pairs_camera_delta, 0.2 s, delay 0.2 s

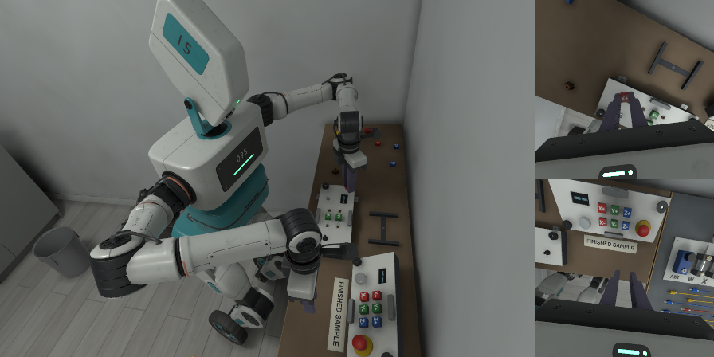R 97 278 722, 16 73 67, -23 68 -69, 23. L 276 26 1081, 17 72 67, 31 61 -73, 19. Base. Camera 868, -16 -73 -67

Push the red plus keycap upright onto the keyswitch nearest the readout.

R: position x=+0 y=+0 z=+0 | L: position x=-38 y=+60 z=-28 rotation rx=+4.6 ry=+21.6 rz=+20.6 grip=-10 | base forward=+0 left=+0 turn_left=+0.0
